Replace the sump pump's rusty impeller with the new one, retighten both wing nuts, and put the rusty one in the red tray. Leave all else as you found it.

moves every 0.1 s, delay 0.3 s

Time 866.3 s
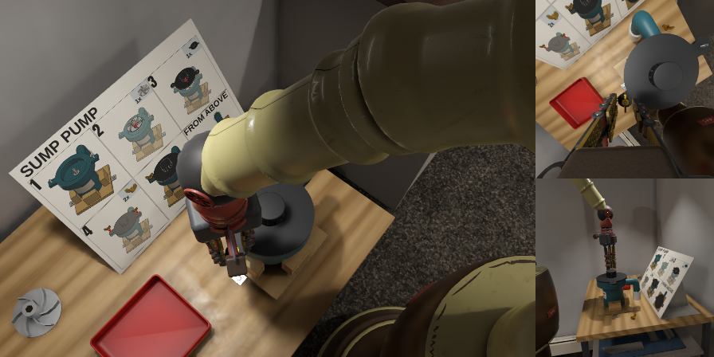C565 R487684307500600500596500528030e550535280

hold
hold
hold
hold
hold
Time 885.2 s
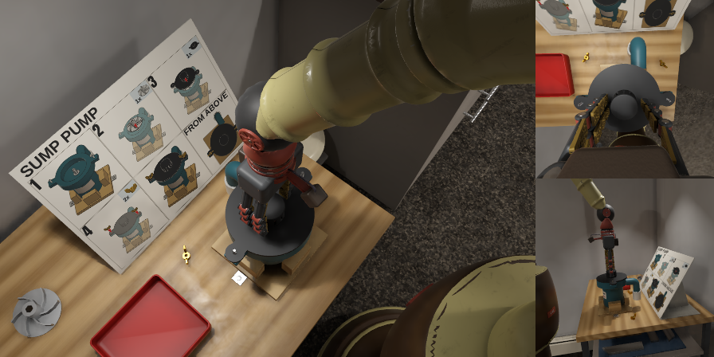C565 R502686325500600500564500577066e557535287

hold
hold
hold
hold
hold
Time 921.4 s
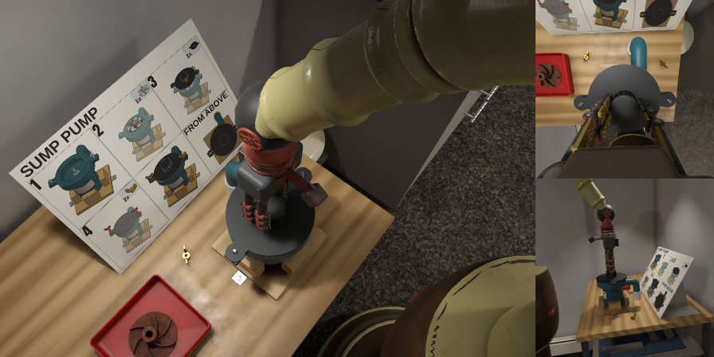C565 R502687325500600500563500577050e557536287

hold
hold
hold
hold
hold
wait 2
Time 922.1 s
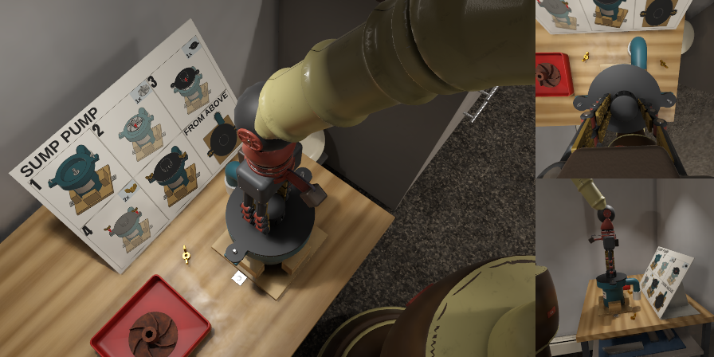C565 R502687325501600500563500578058e556536288

hold
R501486500
R501474503500498501495
R504469513500492501500
R509475525500486500490
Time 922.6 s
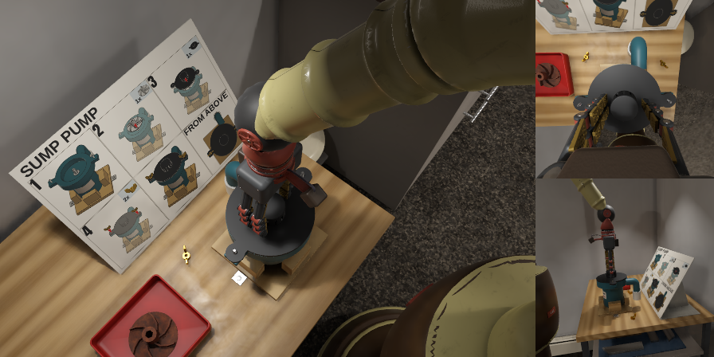C565 R502687325501600500563500578068e557536288

R510487541500480499500
R511500550500476499486
R511507553500475500500
R512509552501474500495
R511518546501475500500
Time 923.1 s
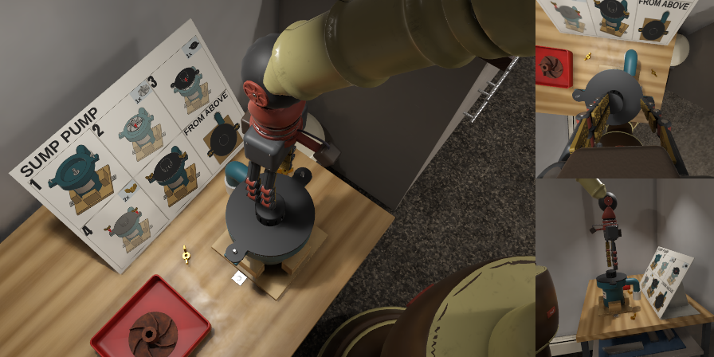C565 R505675335500600500547500588060e562532288

R510529538501477500493
R507542526501483500500
R504550515502489500495
R503553505502494500500
R502550500
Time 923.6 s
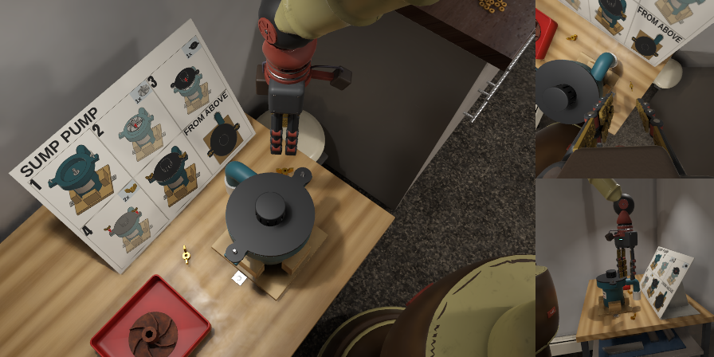C565 R509684361500600499504501600045e558541305

R502543498
R501536498
R501527499
R502519499
R502509500
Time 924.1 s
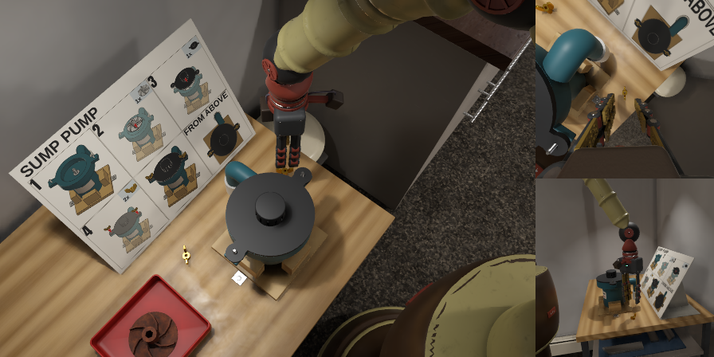C565 R510710365501600499493501600040e549556317

hold
R501499499
hold
hold
hold
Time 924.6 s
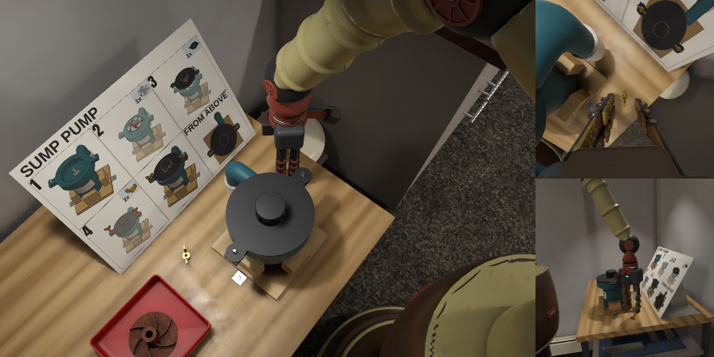C565 R510720365500600500493500600040e547561321

R501508500500502500492
R501518500
R501522500
R501518500500501500500
R501509500
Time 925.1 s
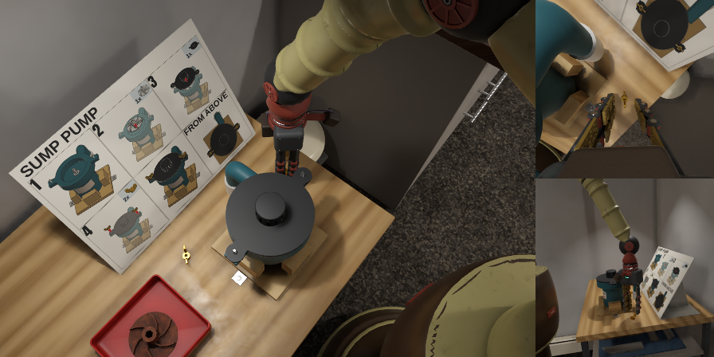C565 R510722364500600500495500600040e546562321

hold
hold
R502498499500500501468
hold
hold
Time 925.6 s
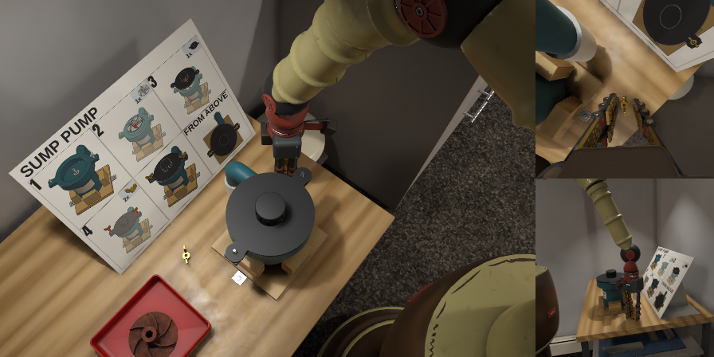C565 R510729365501600500496500600032e543568324

hold
hold
hold
hold
R501498500
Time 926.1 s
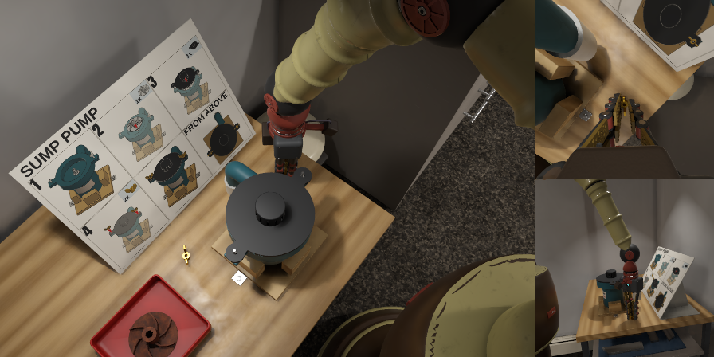C565 R510729365500600500496500600013e544568324

hold
hold
R501490500
R501483500
R501480500
R502485499
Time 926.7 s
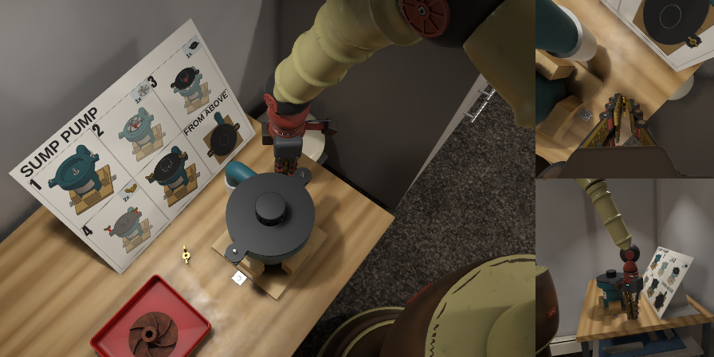C565 R510729365500600500496500600012e544568324

R501491500
hold
hold
hold
R502486499500491500500
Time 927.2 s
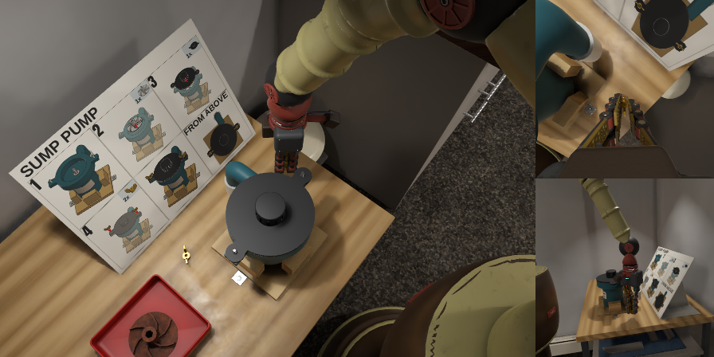C565 R510722365500600500496500600012e546563322

R502472499500481500500
R502458498500472500500
R503450495500466500500
R503446491500462500500
R504446487500460499500
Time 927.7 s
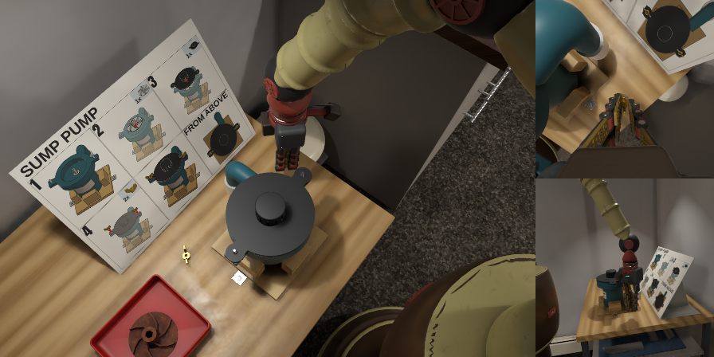C565 R510717365500600500483500598012e548559320

R506449480499459499500
R508454473499460499500
R511465467499463500500
R511476466499468500500
R510488472499476500500
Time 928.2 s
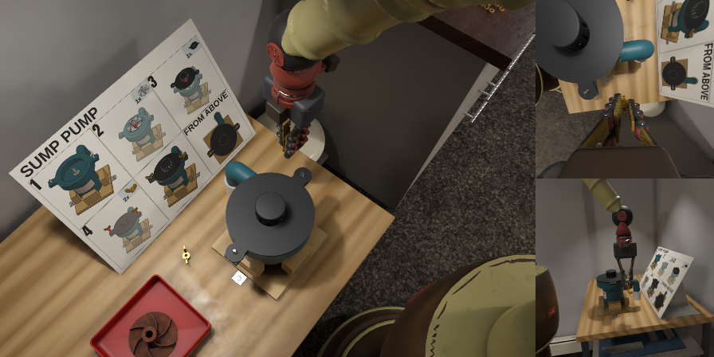C565 R512690359500600501424499565012e558542305

R507496481499483499500
R504502490499489499500
R502505496499495500500
R502505498
R502503499
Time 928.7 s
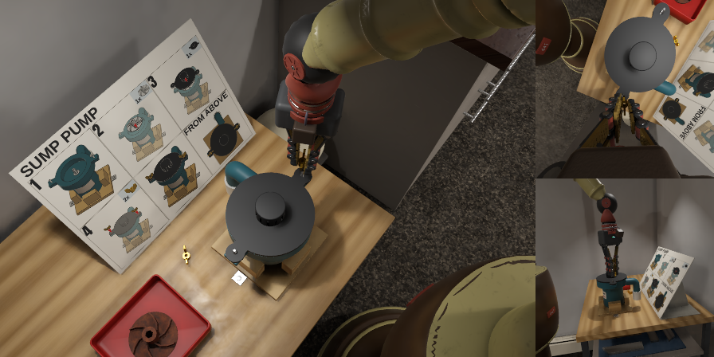C565 R516680344500600501402500519012e566533292

hold
hold
hold
R501500500
R501502500
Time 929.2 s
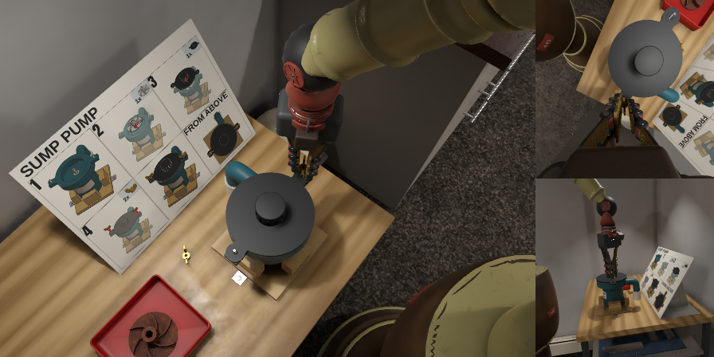C565 R517682343500600500401500514012e565534293

R501502500
R501501500
R501500500
R502500500
R502500500
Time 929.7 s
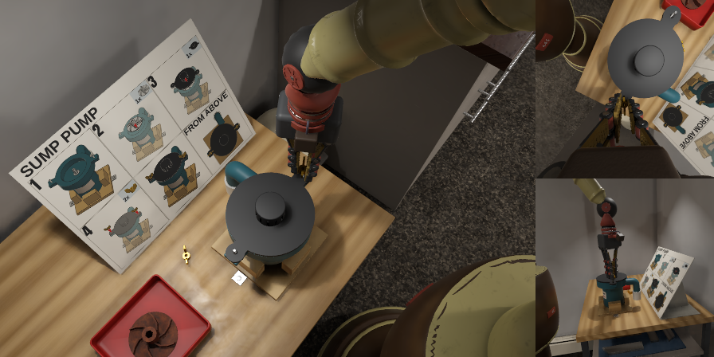C565 R516684343500600500401500514012e564535294

R501500499
R501500499
R502501500
R502503500
R502504499
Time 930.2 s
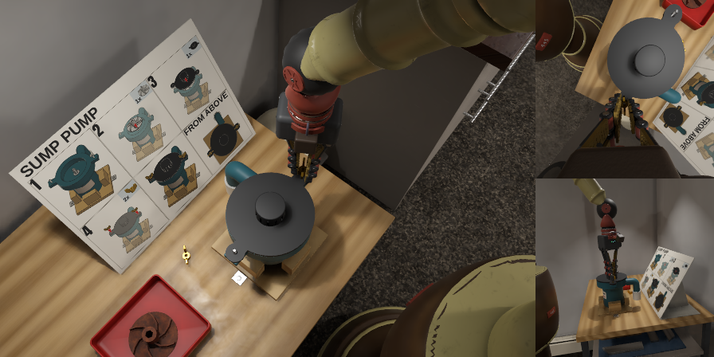C565 R516684343500600500401500514012e564535294

R501503499
hold
hold
R502500500500519500500
R502500500500539500500
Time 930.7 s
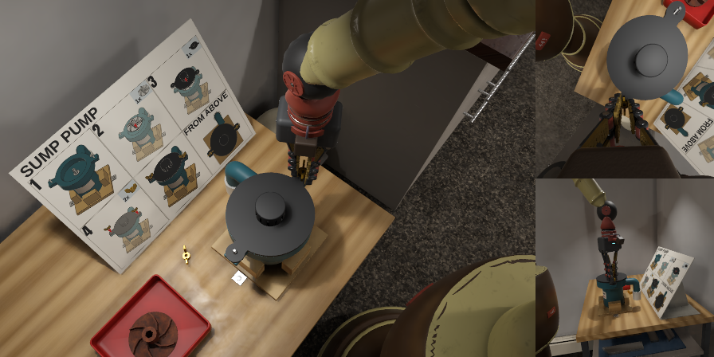C565 R517686343500600500401500514012e563536295

R502499500500547500500
R502499500500548500500
R502499500500548500500
R502499500500545500518
R502499500500528500500
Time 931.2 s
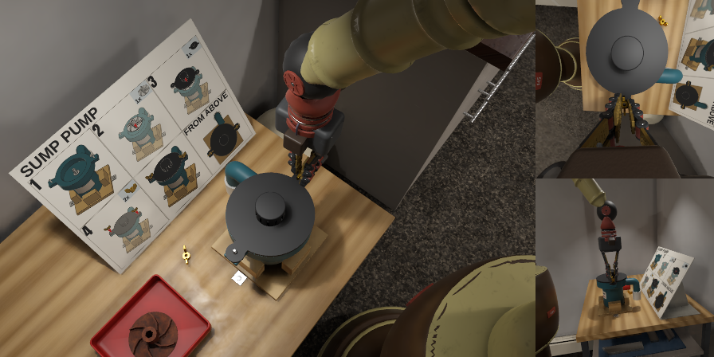C565 R517686343500600500422500562012e563536295

hold
hold
R502498500500500500500
R501498500
hold
